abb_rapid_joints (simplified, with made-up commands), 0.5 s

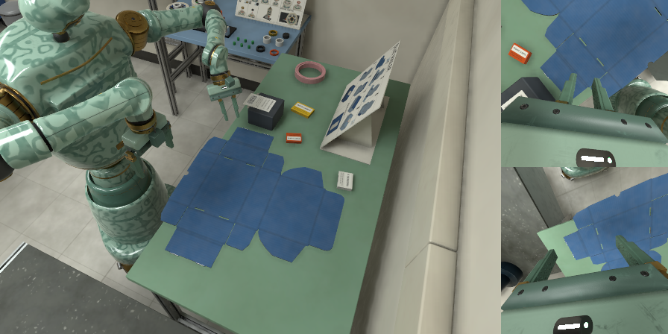R joints 126 29 -101 107 -100 104 -138, 446 -99 1055, 0 0 -100, 0 100 0, 110. L joints 74 73 -69 132 91 -81 37, 455 258 928, 39 -23 -89, -70 -71 -13, 30. Torso joints 274. Base. Camera 954 -462 1726, -32 54 -78, 87 50 -1
T_ROB_R: MoveAbsJ [126.2,29.4,-100.7,107.0,-100.4,104.0,-138.0], v10, fine, tool0;
T_ROB_R: g_MoveTo 110.0;
T_ROB_L: MoveAbsJ [73.7,72.8,-68.8,131.8,91.5,-80.7,36.6], v10, fine, tool0;
T_ROB_L: g_MoveTo 30.0;
Set_torso [273.8];
Set_base [0.0,0.0,0.0];

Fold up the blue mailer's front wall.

T_ROB_L: MoveAbsJ [66.1,76.2,-68.7,136.1,78.5,-63.0,16.6], v80, fine, tool0;
